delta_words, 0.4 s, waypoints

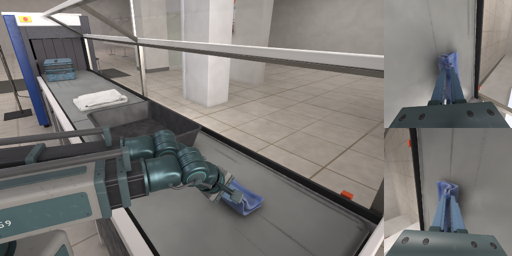R 125 450 486, 54 74 41, -60 68 -42, 10. L 58 450 574, 54 73 41, 60 -68 42, 10. Camera 529, 0 42 91, 100 1 0

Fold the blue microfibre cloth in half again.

R left 47 down 39 near 36 tipnear 10 tipleft 13 close 3 L left 47 down 39 near 35 tipnear 10 tipleft 13 close 2
